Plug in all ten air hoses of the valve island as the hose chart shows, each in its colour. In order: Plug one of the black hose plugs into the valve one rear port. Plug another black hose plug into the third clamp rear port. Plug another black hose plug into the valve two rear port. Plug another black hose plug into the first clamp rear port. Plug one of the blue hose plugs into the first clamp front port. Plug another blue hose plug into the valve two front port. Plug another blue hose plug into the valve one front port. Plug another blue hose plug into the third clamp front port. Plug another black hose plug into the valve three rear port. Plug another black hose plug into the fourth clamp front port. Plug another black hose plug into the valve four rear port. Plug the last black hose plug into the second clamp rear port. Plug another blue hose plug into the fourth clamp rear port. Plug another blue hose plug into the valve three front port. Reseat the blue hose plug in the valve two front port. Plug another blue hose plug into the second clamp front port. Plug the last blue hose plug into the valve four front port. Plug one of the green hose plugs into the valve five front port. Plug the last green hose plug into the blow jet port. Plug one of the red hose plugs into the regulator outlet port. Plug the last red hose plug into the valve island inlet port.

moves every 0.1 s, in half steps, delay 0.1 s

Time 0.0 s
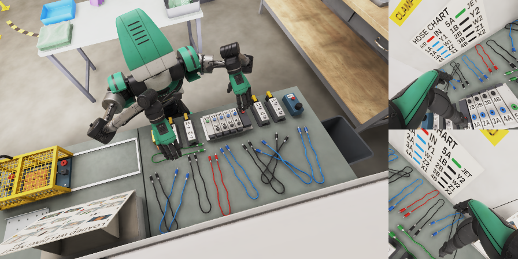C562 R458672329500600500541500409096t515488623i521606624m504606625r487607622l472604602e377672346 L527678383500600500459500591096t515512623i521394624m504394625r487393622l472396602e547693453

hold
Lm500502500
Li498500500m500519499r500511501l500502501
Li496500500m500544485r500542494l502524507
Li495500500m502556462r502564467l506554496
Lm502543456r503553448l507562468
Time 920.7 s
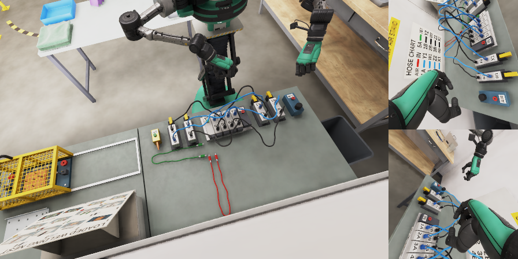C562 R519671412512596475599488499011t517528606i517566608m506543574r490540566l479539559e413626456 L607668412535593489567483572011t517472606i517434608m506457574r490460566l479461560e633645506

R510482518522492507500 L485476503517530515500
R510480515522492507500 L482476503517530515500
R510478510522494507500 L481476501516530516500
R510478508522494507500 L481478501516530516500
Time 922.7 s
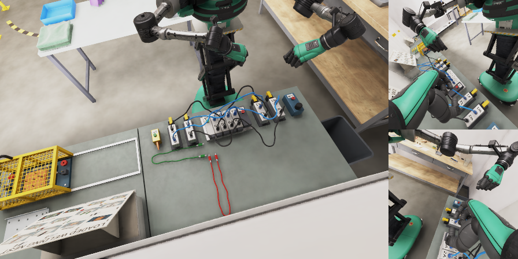C562 R527654420497597526599500514011t517528606i517566608m506543574r490540566l479539559e434621443 L591655412500598518600500501011t517472606i517434608m506457574r490460566l479461560e613632479

hold
B500498500
B501494501
R498500501 B501488502
B502483502
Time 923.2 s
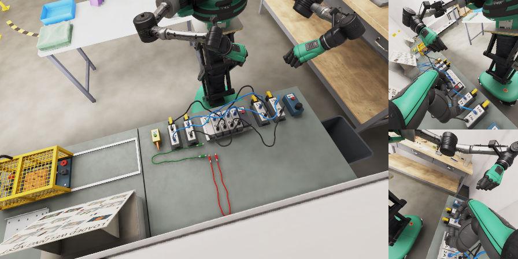C562 R526654420496597526599500514011t517528606i517566608m506543574r490540566l479539559e432621442 L590655412499598518600500501011t517472606i517434608m506457574r490460566l479461560e611632478

B502479503
B503475504
B503470504
B504465505
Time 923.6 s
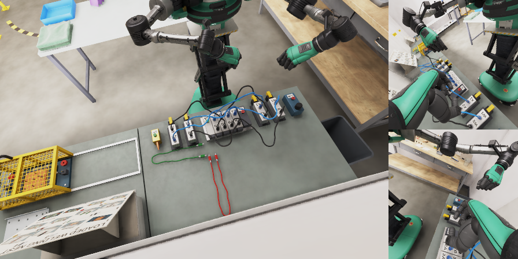C562 R517654416496597526599500515011t517528606i517566608m506543574r490540566l479539559e423621437 L581655409499598518600500502011t517472606i517434608m506457574r490460566l479461560e602632475

B504460506
B505456506
B505452506
B506449507
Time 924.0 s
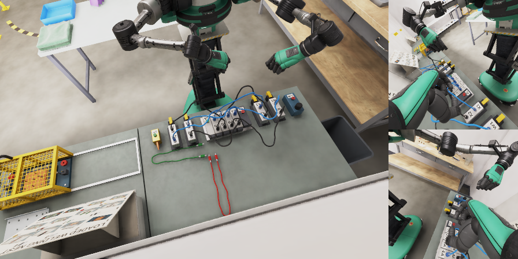C562 R503654410496597526599500516011t517528606i517566608m506543574r490540566l479539559e409621430 L567655404499598518600500504011t517472606i517434608m506457574r490460566l479461560e587632471

B506445508
B507442508
B507439508
B507437509
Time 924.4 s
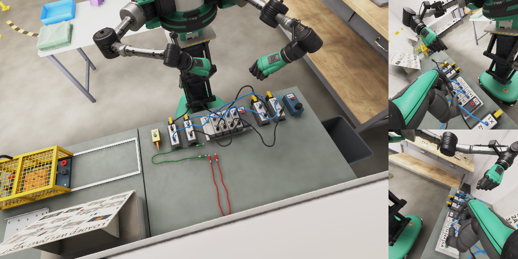C562 R484654401495597525598500519011t517528606i517566608m506543574r490540566l479539559e389621419 L548655396499598518600500506011t517472606i517434608m506457574r490460566l479461560e567632464

B507434509
B507432510
B508430510
B508429510
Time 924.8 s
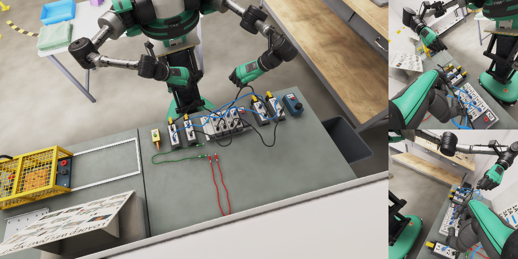C562 R462654391495597525598500521011t517528606i517566608m506543574r490540566l479539559e367621406 L526655388498598518600500509011t517472606i517434608m506457574r490460566l479461560e543632455

B509428510
B508427510
B508426510
B508426510
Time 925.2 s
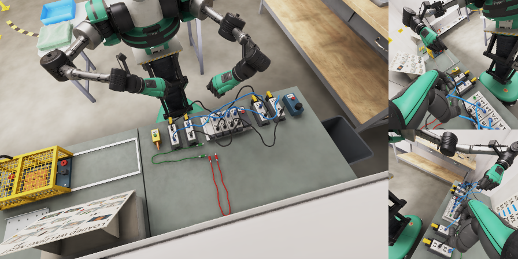C562 R438655378494597525597500524011t517528606i517566608m506543574r490540566l479539559e343621391 L503655377498598518599500512011t517472606i517434608m506457574r490460566l479461560e518632445

B509426510
B509427510
B508428510
B508429510
